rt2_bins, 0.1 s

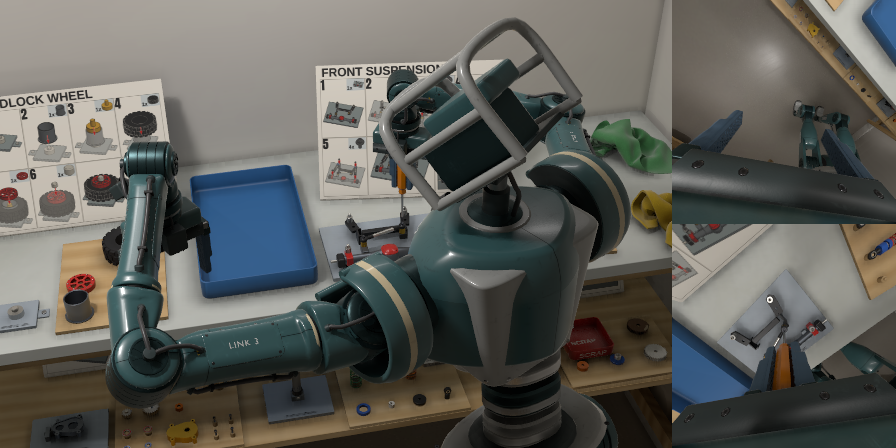R 487 -228 159, 0 0 -100, -84 -54 0, 20. L 339 372 308, 0 0 -100, 0 -100 0, 110. Base. Camera -733 849 1213, 65 -49 -58, -61 -79 -3

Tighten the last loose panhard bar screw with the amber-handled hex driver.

0 128 128 128 128 128 172 220 128 128 128 128 128 128 0 128 128 128
